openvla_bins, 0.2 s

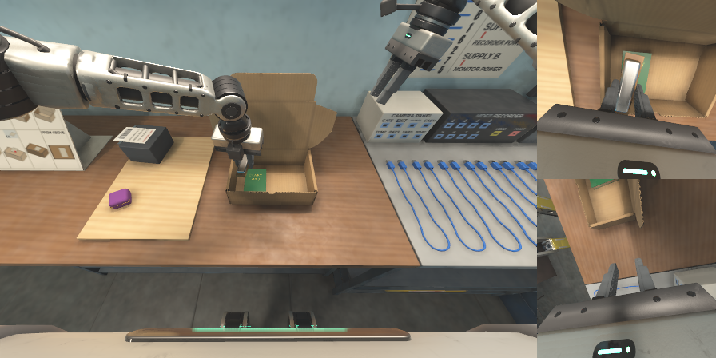R 260 -197 427, -26 65 72, 1 -74 67, 30. L -68 -46 518, 3 48 88, 99 12 -9, 26. Base. Head 0 52. Camera 494, 0 -62 -79

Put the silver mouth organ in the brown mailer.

128 128 128 128 128 128 71 156 127 128 129 120 120 50 128 128 128 128 128
